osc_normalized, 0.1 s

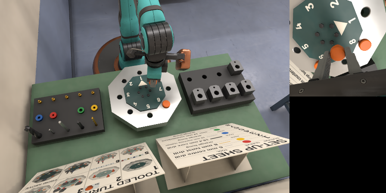R 496 97 143, 0 1 -100, -100 9 0, 31. Camera 905 34 777, -47 4 -88, 3 100 3

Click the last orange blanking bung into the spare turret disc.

[0.045, -0.168, -0.009, 0.001, -0.001, 0.073, 0.99]
